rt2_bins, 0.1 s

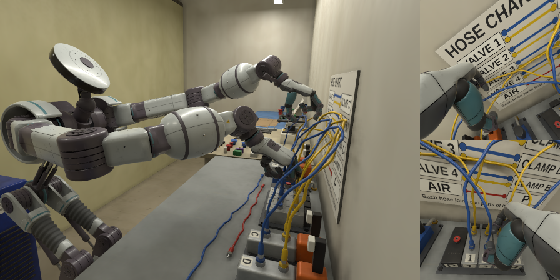R 1002 -33 111, 10 35 -93, 96 -28 0, 9, tips 24 37 133, 26 79 135, 8 55 91. L 1063 195 294, 19 0 -98, -98 1 -19, 37, tips 20 -19 146, 22 -98 148, 9 -54 92. Base. Camera 1027 -892 433, -30 93 -22, 95 32 1

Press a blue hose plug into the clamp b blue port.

0 128 126 138 128 128 128 235 128 128 128 128 128 128 128 128 128 127 129 128 128 132 128 168 128 128 128 128 128 128 128 128 128 128 128 128
